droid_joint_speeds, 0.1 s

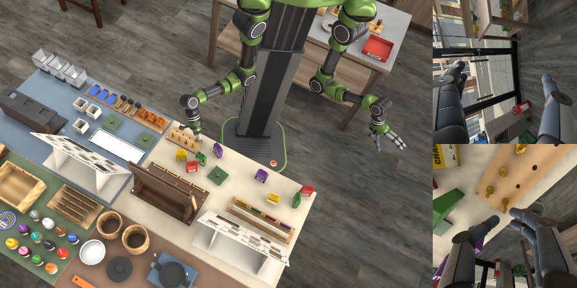R joints 54 -11 110 40 -90 115, 319 -418 882, -4 14 -99, -95 -30 0, 16, tips 0 -17 145, 12 16 147, -12 16 147. L joints 40 -6 127 0 -100 0, 443 523 1060, 67 56 -50, -38 -32 -87, 126, tips 0 75 145, 12 -74 147, -12 -74 147. Torso joints 726. Base. Camera 1331 -444 2602, -49 6 -87, -1 100 8

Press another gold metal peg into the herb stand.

[0.00, -0.01, -0.15, 0.00, 0.12, -0.10, 0.87, 0.000, 0.000, 0.000, 0.000, 0.000, 0.000, 0.000, 0.000, 0.000, -0.01, 0.00, 0.00, 0.00, 0.00, 0.00, 0.00, 0.000, 0.000, 0.000, 0.000, 0.000, 0.000, 0.000, 0.000, 0.000, -0.001, 0.000, 0.000, 0.00]
